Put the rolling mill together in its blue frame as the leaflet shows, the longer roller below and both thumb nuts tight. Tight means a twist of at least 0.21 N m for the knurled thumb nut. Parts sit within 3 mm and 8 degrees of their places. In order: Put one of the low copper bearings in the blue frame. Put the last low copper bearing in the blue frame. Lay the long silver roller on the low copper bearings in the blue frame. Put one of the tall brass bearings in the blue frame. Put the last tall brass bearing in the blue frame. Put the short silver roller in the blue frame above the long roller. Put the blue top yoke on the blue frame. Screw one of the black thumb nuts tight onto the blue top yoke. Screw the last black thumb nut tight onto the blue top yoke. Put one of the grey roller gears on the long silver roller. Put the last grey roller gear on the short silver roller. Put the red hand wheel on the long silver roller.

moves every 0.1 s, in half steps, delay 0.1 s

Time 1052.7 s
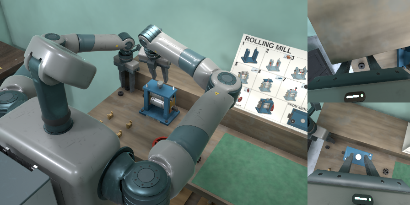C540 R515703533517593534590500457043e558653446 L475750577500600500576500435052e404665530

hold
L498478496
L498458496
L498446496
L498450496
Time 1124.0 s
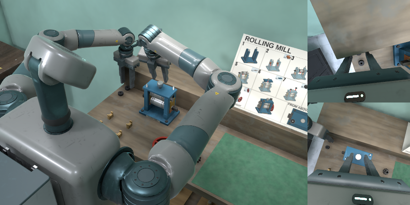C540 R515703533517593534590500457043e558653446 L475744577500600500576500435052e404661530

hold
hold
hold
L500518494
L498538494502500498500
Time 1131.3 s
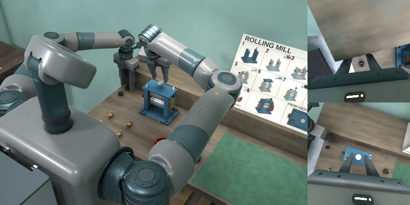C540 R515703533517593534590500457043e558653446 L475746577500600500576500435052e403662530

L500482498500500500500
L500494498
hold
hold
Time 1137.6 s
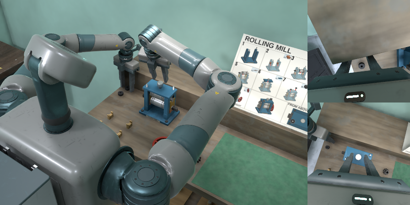C540 R515704533517593534590500457043e558652446 L475750577500600500576500435052e404665530

hold
hold
L500478496e518488499
L498458496e514482501
L500444496e514478501
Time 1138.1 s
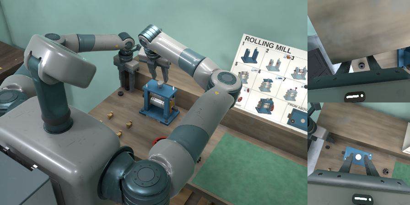C540 R515703533517593534590500457043e558652446 L475751577500600500576500435052e404665530

L500450496e514484499
L500464496e518488499
hold
hold
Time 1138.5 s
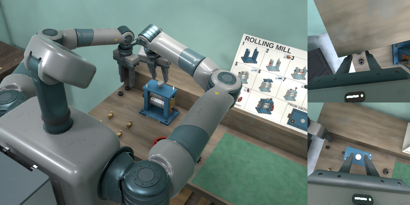C540 R515703533517593534590500457043e558652446 L475742577500600500576500435052e403660530

L500498498
hold
hold
hold
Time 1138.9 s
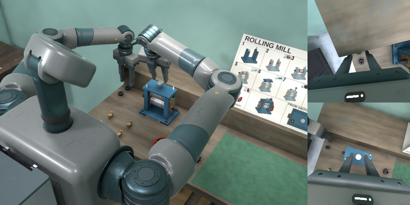C540 R515704533517593534590500457043e558652446 L475742578500600500576500435052e403659530

L500522494500502500500
L500542494
L498552494
L498546496
L498528496
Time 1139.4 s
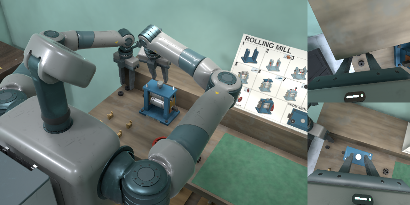C540 R515703533517593534590500457043e558652446 L475747577500600500576500435052e404662530

hold
L500502496
hold
hold
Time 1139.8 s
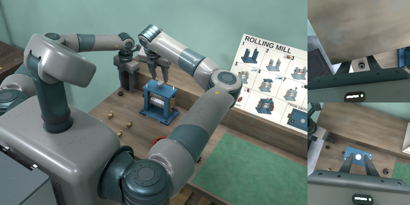C540 R515703533517593534590500457043e558652446 L475751577500600500576500435052e404664530

L500478496
L500460496
L500448498
L500452498
L500468498
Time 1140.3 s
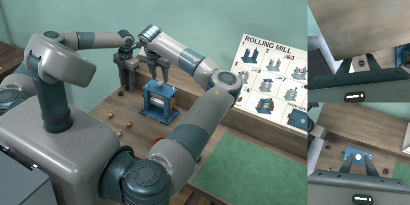C540 R515703533517593534590500457043e558652446 L475746577500600500576500435052e403662530

hold
L500494496
hold
hold
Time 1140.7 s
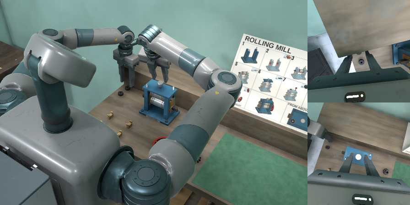C540 R515703533517593534590500457043e558652446 L475742577500600500576500435052e403660530

L500520496
L500540498
L500550498
L500544498
L500528498
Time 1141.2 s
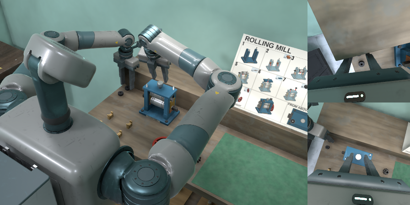C540 R515703533517593534590500457043e558652446 L475747578500600500576500435052e404663530

hold
hold
hold
L500478494
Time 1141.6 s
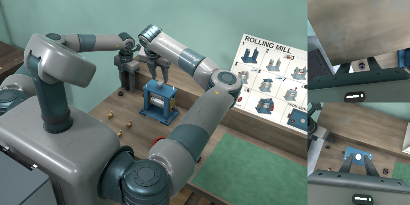C540 R515703533517593534590500457043e558652446 L475751578500600500576500435052e405665530

L500460494
L498448494
L496452494
L496468494
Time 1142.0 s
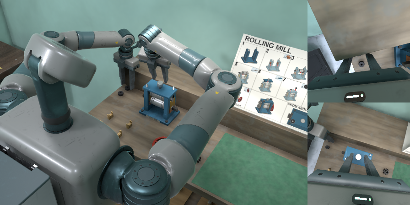C540 R515703533517593534590500457043e558652446 L475745577500600500576500435052e404662530

L498482496
L500492498
hold
hold
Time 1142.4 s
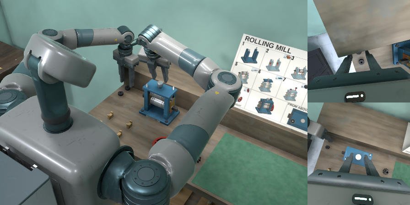C540 R515703533517593534590500457043e558652446 L475742577500600500576500435052e403660530

hold
L500520496
L500542496
L500552496
L502544496
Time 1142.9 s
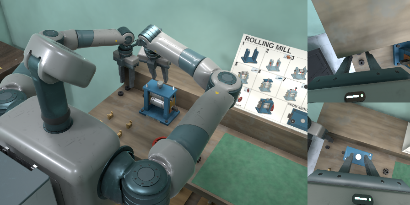C540 R515703533517593534590500457043e558652446 L475744577500600500576500435052e403662530

L502526496
L500512496
hold
hold
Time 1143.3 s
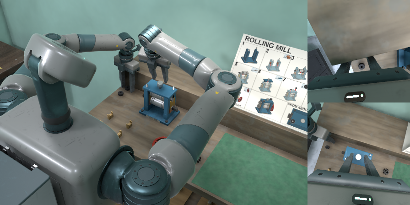C540 R515704533517593534590500457043e558652446 L475751577500600500576500435052e405665530

hold
L500478496
L498456496
L500444496502498500500
